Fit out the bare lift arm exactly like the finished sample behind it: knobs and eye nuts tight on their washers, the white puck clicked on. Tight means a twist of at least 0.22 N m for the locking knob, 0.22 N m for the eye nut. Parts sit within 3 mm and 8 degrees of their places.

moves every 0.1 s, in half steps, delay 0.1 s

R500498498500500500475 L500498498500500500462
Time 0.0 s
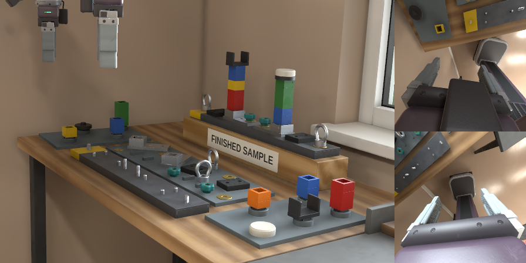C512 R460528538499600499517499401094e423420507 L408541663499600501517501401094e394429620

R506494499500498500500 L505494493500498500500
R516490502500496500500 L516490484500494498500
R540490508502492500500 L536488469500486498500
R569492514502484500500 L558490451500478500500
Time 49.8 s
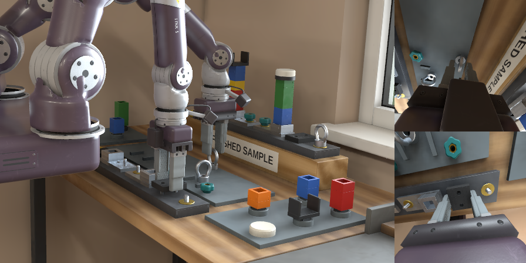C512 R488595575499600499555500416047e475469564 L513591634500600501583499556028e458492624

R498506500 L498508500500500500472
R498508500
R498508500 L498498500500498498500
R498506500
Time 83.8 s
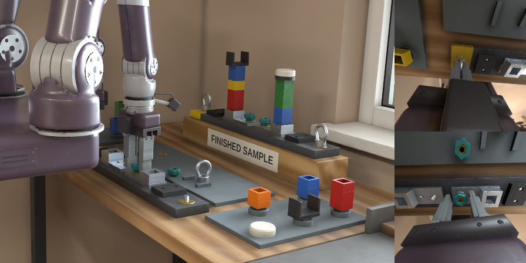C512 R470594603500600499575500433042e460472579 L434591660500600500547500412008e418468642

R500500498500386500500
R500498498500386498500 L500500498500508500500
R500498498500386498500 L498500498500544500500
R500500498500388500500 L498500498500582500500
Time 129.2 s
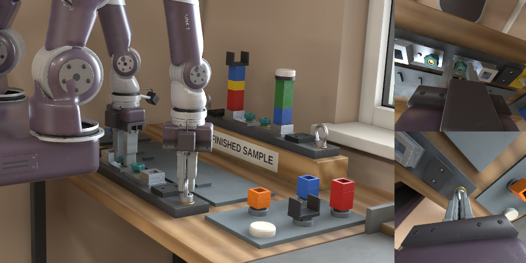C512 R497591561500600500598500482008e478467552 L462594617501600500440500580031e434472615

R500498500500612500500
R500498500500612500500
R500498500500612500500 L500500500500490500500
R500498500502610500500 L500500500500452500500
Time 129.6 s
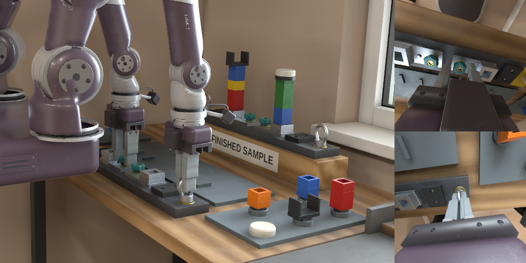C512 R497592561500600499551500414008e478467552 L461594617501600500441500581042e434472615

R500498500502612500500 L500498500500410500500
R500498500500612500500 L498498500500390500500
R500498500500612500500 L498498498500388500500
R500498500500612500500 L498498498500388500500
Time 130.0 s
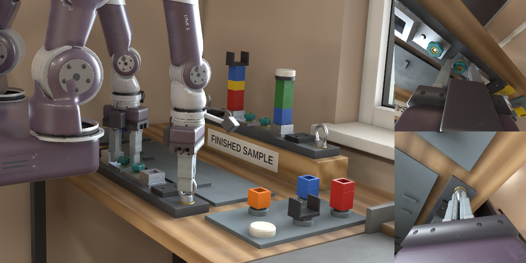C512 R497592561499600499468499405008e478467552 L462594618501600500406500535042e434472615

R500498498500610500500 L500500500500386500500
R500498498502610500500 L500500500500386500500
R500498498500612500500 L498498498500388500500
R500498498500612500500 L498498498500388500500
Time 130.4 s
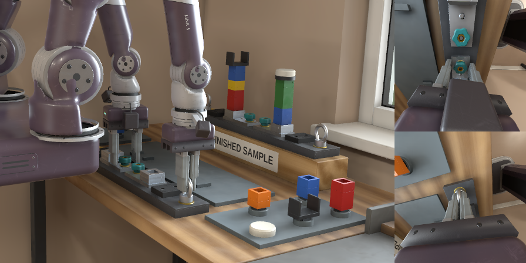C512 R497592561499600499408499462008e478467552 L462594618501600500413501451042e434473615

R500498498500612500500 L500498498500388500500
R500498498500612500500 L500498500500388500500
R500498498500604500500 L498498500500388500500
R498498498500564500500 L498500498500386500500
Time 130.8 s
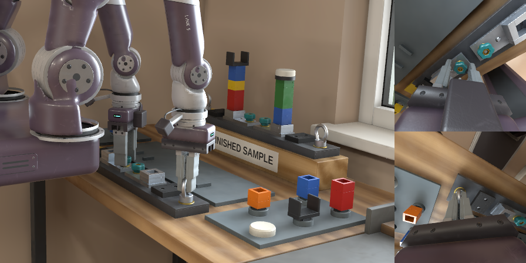C512 R497592561499600500411499546008e479468552 L462594617501600501481501402042e434472615

R498498498500522500540 L498500498500386500500
R498498498500502500540 L498498498500388500500
R498498498500498500540 L498498500500386500500
R498498498500498500513 L498498500500388498500
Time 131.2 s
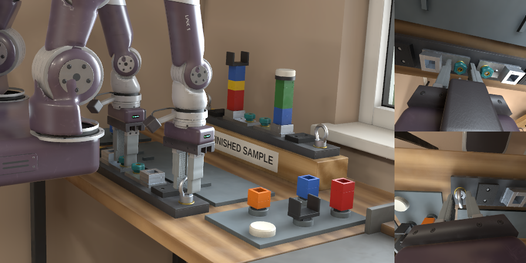C512 R497592561499600500427499569043e479467552 L462594617500600501563501423042e434473615

R498500500500492498500 L498498500500388498500
R498500500500454498500 L498498500500386500500
R498498500500416500500 L498498500500386500500
R498498498500398500500 L498500498500388500500
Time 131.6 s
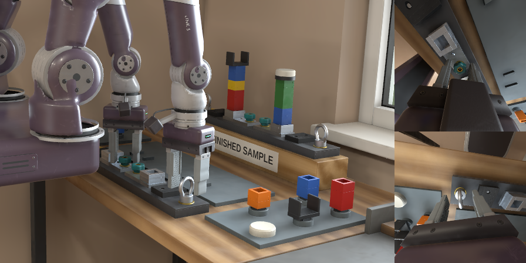C512 R497592561500600500417500556056e479468552 L462594617500600501600500499042e434472615

R498498498500394500500 L498500498500386500500
R498498500500396500500 L500498500500388498500
R498498500500394500500 L500498500500396498493
R498498500500394500500 L498498500500436500500
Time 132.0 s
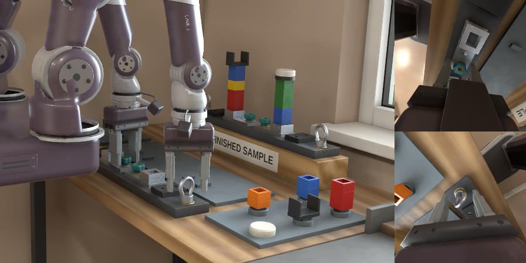C512 R497592561499600500402499481056e479467552 L462594617500600500565500576042e434473615

R498498500500396500500 L498498500500478500464
R498500500500394500500
R498500500500394500500 L500498500502502500500
R500498500500396500500
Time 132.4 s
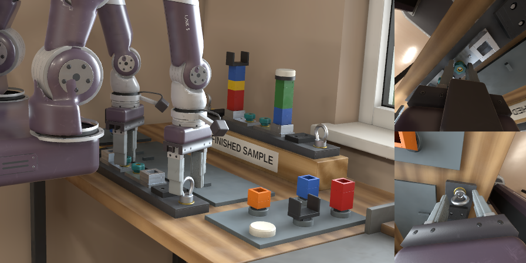C512 R497592561499600500447499415056e479468552 L461594617500600500541500591031e434472616

R500498500500402500460 L500498500500510498500
R498498500500440500460 L500498500500548498500
R498498498500482500460 L500500500500590500500
R500498498500498500490 L500500500500608500500
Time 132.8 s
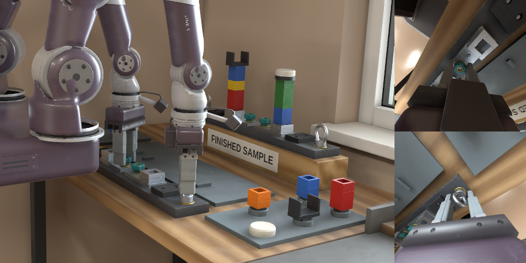C512 R497592561499600500510500401023e478468552 L462594617500600500555500583031e434472615

R500498500500502500488 L500500500500612500500
L500500500500612500500
L500500500500612500500
L498500500500612500500
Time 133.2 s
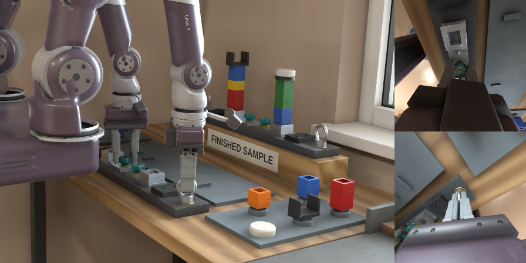C512 R497592561499600500511500401008e478468551 L462594617500600500599500514031e434473615

R498500498500508500500 L498500500500612500500
R498500498500542500500 L498500500500612500500
R498500498500580500500 L498500500500612500500
R498500498500598500500 L498500500500610500500
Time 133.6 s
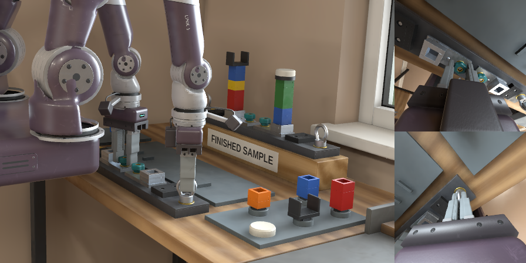C512 R497592561499600500497500400008e478468552 L462594617500600501575500434031e434472615

R498500500500604500500 L498500500500612500500
R498500500500602500500 L498500500500612500500
R498500500500594500500 L498500500500612500500
R498500500500560500500 L498500500500612500500
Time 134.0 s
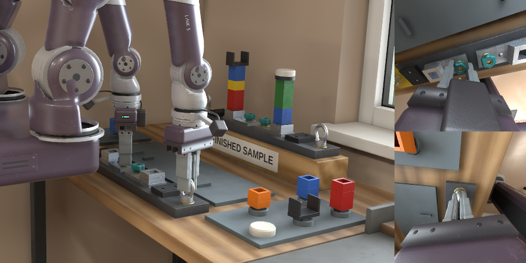C512 R497592561499600500428499430008e479467552 L462594617501600501499501400031e434472615

L498500500500612500500
L498500500500612500500
L498500502500612500500
L498500502500612500500
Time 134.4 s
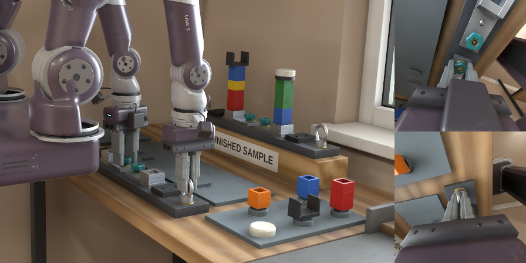C512 R497592561500600500414500450010e478467552 L462594617501600500423501436031e434472615

L498500502500612500500
L498500502500612500500
L498500502500604500500
L498500502502564500500
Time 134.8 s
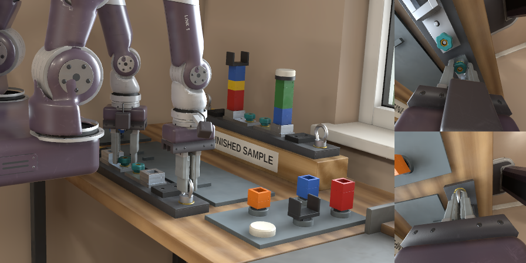C512 R497592561500600500414500450010e478467552 L462594617501600500401501517031e434472615

hold
L498500502500504500500
hold
hold
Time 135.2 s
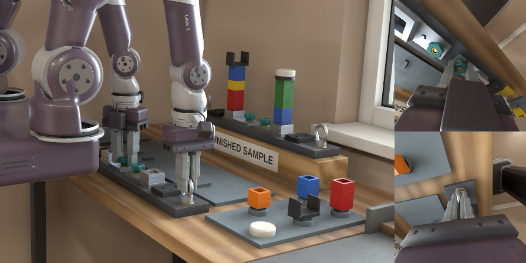C512 R497592561500600500414500449010e478467552 L462594617501600500410500544031e434472615

L498500502500500500514
L498500502500498500511
hold
L500498500500492500500
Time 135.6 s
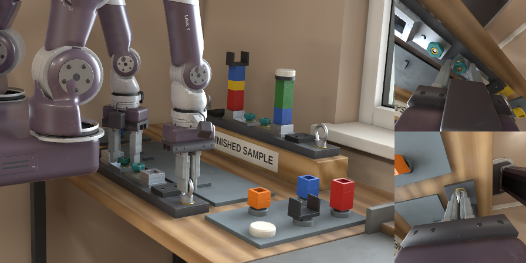C512 R497592561500600500414500449010e478467552 L462594617501600500410500544042e434473615

R498500500500506500500 L500498500500454500500
L498498500500414500500
L498498500500396500500
L498498500500392500500
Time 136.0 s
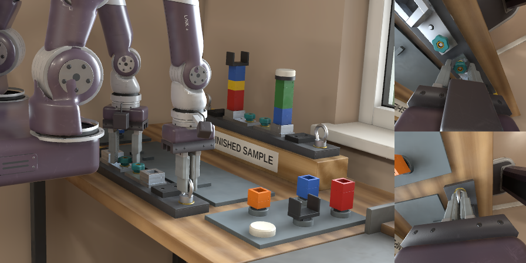C512 R497592561500600500414500450010e478467551 L462594617500600500401500510042e434473615

L498500500500392500500
L498500500500390500500
L498498500500390500500
L498498500500392500500
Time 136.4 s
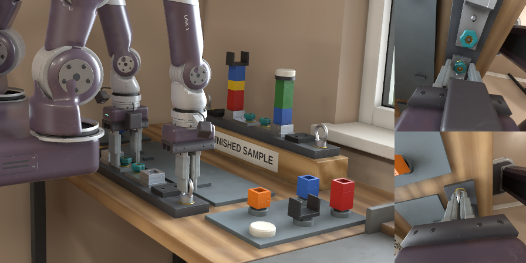C512 R497592561500600500414500450010e478467551 L462594617501600500426501433042e434473615

L498500500500392500500
L500500500500400500493
L500498500500438500500
L498498500500480500462
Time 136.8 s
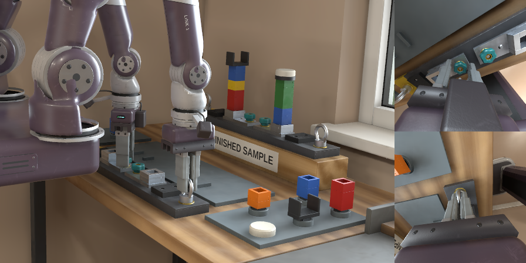C512 R497592561500600500413500450010e478467551 L462594617500600501498501400038e434473615

hold
hold
L498498500500502500500
L498498500500506500500
L498498500500524500500
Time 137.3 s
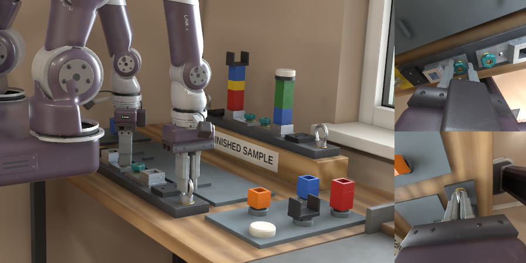C512 R497592561500600500413500450010e478467551 L462594617500600501507501400031e434473615

L498498500500544500500
L498498500500552500500
L498498500500554500500
L498498500500556500500
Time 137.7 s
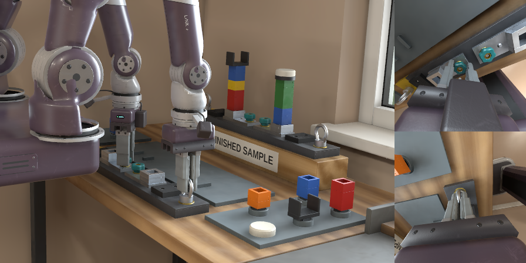C512 R497592561500600500413500450010e478467551 L462594617500600501480501402031e434473615

L498500500500552500500
L498500500500530500500
L498500500500510500500
hold
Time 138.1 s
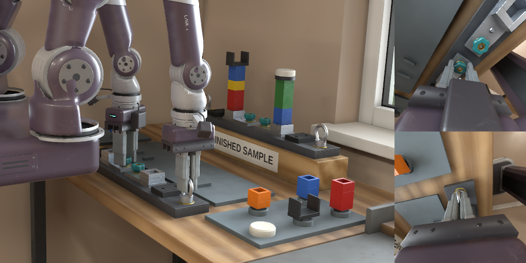C512 R497592561500600500413500450010e478467551 L462594617500600501449501414030e434473615

hold
R498500500498504502515 L498500500500542500500
L498500500500574500500
R498500500500504500500 L498500500500554500500
